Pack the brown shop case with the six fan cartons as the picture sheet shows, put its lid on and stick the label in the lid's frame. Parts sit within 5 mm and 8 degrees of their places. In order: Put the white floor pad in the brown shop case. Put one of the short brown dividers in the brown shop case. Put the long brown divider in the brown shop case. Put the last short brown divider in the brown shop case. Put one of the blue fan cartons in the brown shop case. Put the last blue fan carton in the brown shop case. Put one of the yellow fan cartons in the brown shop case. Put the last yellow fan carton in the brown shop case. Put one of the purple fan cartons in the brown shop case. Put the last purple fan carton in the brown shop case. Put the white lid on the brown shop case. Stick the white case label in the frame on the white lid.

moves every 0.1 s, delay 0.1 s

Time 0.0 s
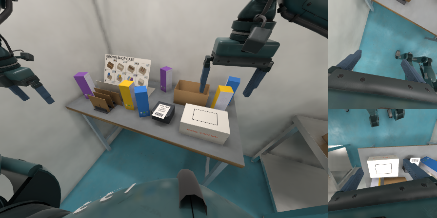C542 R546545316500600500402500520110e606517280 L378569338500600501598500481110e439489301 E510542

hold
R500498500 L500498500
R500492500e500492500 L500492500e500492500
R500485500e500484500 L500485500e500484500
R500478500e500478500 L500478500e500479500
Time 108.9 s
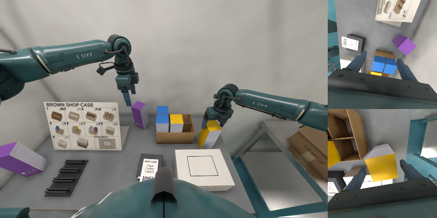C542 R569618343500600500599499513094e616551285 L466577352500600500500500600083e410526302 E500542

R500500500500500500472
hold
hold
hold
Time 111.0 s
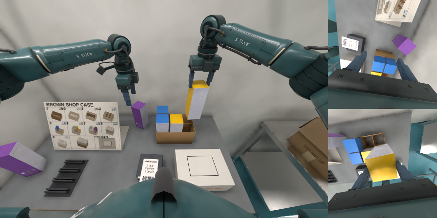C542 R542565361500600499600500505069e587527304 L466577352500600500500500600083e410526302 E500542

R459500527501503500500
R464512524
R477530516500502500500
R490544508
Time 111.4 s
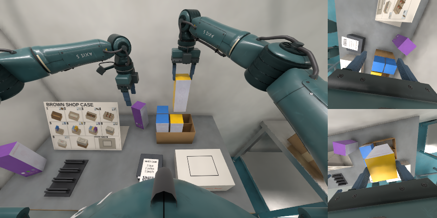C542 R525563373500600500600500501069e561525309 L466577352500600500500500600083e411526302 E500542

R500543503
R502530501
R500515499
hold
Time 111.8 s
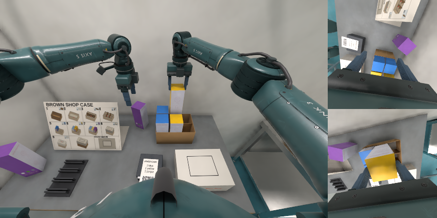C542 R522579375500600500600500500069e559533310 L466577352500600500500500600083e410526302 E500542

hold
hold
R500503498
R499506495501501500500
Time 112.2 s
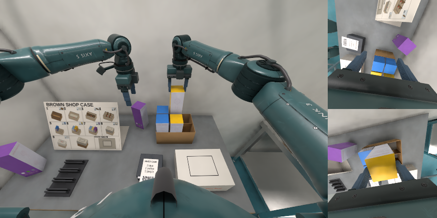C542 R522581374500600500600500500069e560534310 L466577352500600500500500600083e410526302 E500542

R499509496
R500510498
R500511500
R500511500
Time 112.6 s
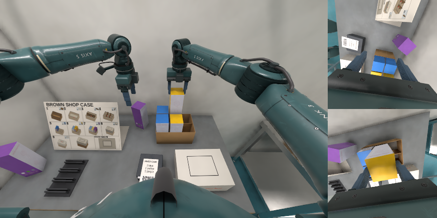C542 R522584373500600501600500499069e563535310 L466577352500600500500500600083e410526302 E500542

R500508502
R500505503
R500506502
R500510501
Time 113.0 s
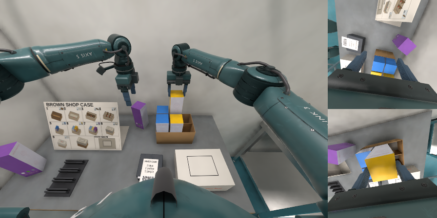C542 R522588374500600500600500499069e562537310 L466577352500600500500500600083e410526302 E500542

R500508500
hold
hold
R500517500
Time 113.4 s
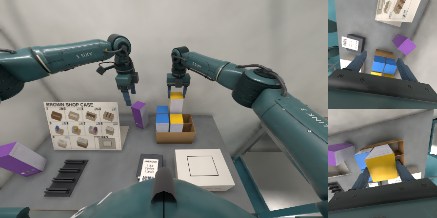C542 R522591374500600500600500499069e562539310 L466577352500600500500500600083e410526302 E500542

R500534500500500501500
R500543499
R500539499
R500531499
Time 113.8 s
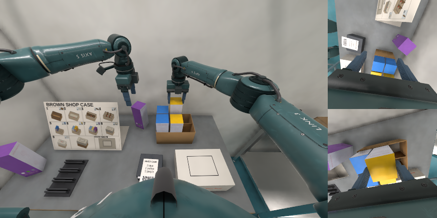C542 R522602374499600500600501499069e562545310 L466577352500600500500500600083e410526302 E500542

R500521500
R500510500
hold
hold
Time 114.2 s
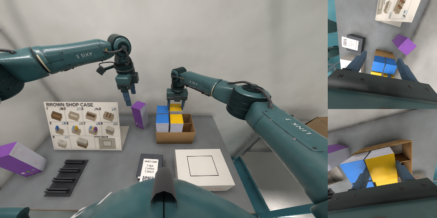C542 R522612374500600500600500499069e562550310 L466577352500600500500500600083e410526302 E500542

R500500500500500500513
hold
hold
hold
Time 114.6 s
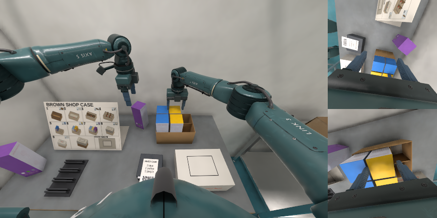C542 R522612374499600500600501499080e562550310 L466577352500600500500500600083e410526302 E500542

R500491500 L488502496500495500521
R500475500 L467506490500487500500
R500461500 L451509485500481499500
R499458500500500499500 L447510483500479499500e460502471
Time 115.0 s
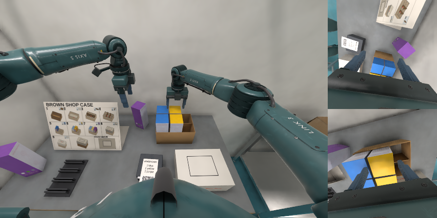C542 R522608374499600500600501499082e562547310 L459578351500600500492500600093e405527299 E500542

R500459500 L447510483500478500500e463502469
R501459500 L448510484500478500500
R500468500 L448511484499478500500
R499484500 L447511483499479500500
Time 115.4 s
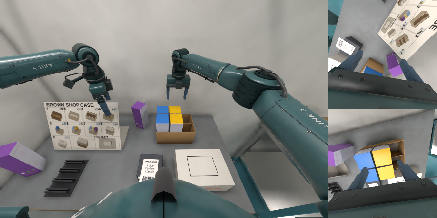C542 R522590374500600501600500499082e563538310 L437583344501600501461500592104e389529286 E500542

R500497500 L447510484500479501500
L448510484500479501500
L448510484500478500500
L447510484500478500500
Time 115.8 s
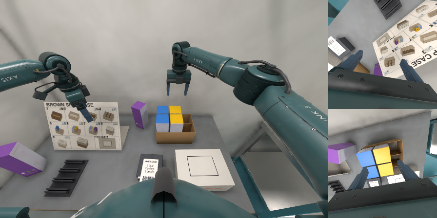C542 R522586374500600500600500499082e562536310 L415587337500600500434500575104e378533272 E500542

L447510484500479500500
L448510484499479500500
L448510484500479500500
L447510484500478501500
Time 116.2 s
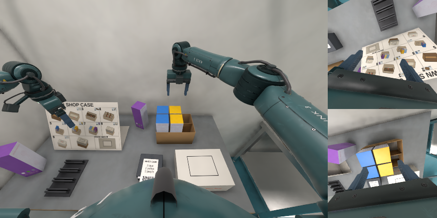C542 R522586374500600500600500499082e562536310 L392591330501600500414501551104e371537258 E500542

L447510484500478501500
L447510485500479500500
L447510484500479500500
L447510484500479501500
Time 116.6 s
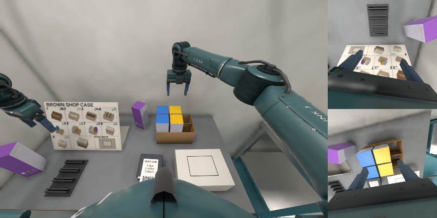C542 R522586374500600500600500499082e562536310 L369596324501600500402501521104e369540249 E500542

L447511484500478501500
L448510485500478501500
L447510484500479500500
L447510484500479500500
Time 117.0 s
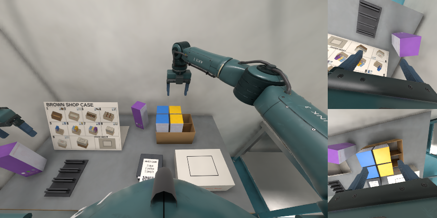C542 R522586374500600500600500499082e562536310 L347600317500600500401500489104e368541245 E500542

L455509486500482501500
Re500500499 L468506491500487501500e502497510
R500500500 L482503496500493501500
L493500499500497501500
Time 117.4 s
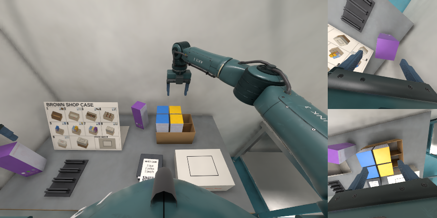C542 R522586374500600500600500499082e562537310 L328604311501600500407501464104e369541249 E500542

L499501500
hold
hold
L502519495500499500490
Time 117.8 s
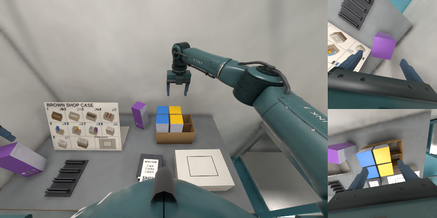C542 R522587374500600500600500499082e562537310 L326605311500600500408500461104e369541250 E500542

L503537491
L502539493
L501528498
L501514500
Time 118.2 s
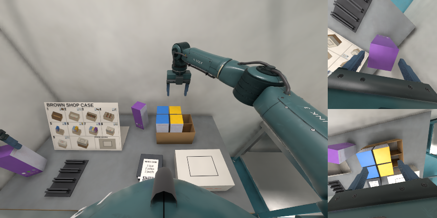C542 R522587374500600500600500499082e562537310 L327618309500600500408500460094e369543249 E500542

hold
hold
L500500500
L500500500500500500472
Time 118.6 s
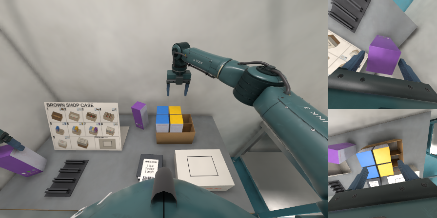C542 R522587374500600500600500499082e562537310 L327620308500600500408500461094e369544250 E500542

hold
L500500500
hold
hold
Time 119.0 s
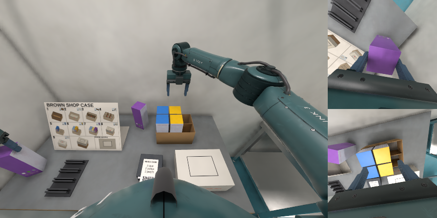C542 R522587374500600500600500499082e562537310 L327620308500600500408500460069e369544250 E500542

hold
L503498501
L519490505500503500500
L536479509500507500500
L546473511500509500500
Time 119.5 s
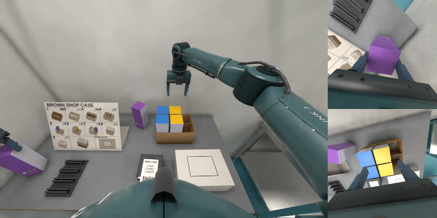C542 R522587374500600500600500499082e563537310 L330618309500600500408500462069e369543248 E500542

L548472511500509499500
L547474511500508499500
L546474511500508499500
L547473511500509500500
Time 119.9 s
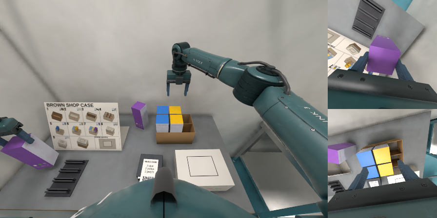C542 R522587374500600500600500499082e562537310 L350607314500600500403500474069e368542242 E500542

L547473511500509500500
L547474511500509499500
L546474512500509499500
L547474512500508500500
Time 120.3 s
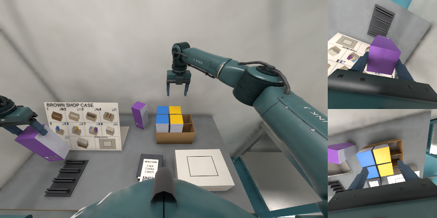C542 R522587374500600500600500499082e562537310 L370596318500600500401500487069e368541243 E500542

Re500500499 L547474511500508500500e503492519
L546474511500509499500e505490521
L546473511500509499500e506489523
L547474511500509500500e508489527
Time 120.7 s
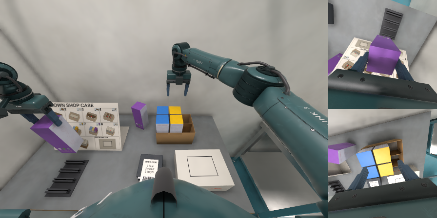C542 R522587374500600500600500499082e562537310 L389585323500600500400500499069e369538251 E500542

L547474511500509500500e510487529
L546474511500508500500e512486530
L546474511500508500500e514485530
L546474511500509500500e517484531
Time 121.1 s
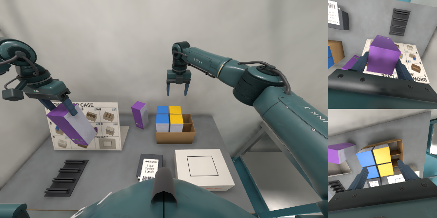C542 R522586374500600500600500499082e562537310 L409574327500600500401500512069e373532263 E500542

L543476510500508500500e518484529
L528484507500505500500
hold
hold
